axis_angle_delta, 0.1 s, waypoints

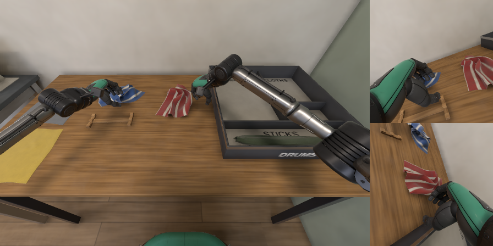R 618 -74 134, 15 -16 -98, 73 68 0, 39, tips 15 20 124, 21 74 125, 4 74 125, -12 75 121, -27 77 110. L 594 266 161, 40 -32 -86, -91 -9 -40, 40, tips 15 -19 125, 21 -74 125, 4 -74 125, -13 -75 121, -27 -77 109. Base. Head 0 43. Camera 119 0 536, 67 0 -74, 0 -100 0

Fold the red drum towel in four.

right position: 0.5 5.8 -1.4; rotation: -0.23 -0.25 0.94 13.5; thumb: 0.0 0.0 0.0; index: 0.0 0.0 0.0; middle: 0.0 0.0 0.0; ring: 0.0 0.0 0.0; little: 0.0 0.0 0.0
left position: -2.3 2.5 1.8; rotation: -0.81 -0.55 -0.21 14.7; gripper: 4.0; thumb: 0.0 0.0 0.0; index: 0.0 0.1 0.1; middle: 0.0 0.0 0.0; ring: 0.0 0.0 0.0; little: 0.0 0.0 0.0
base: 0.0 0.0 0.0
head: 0.3 0.0
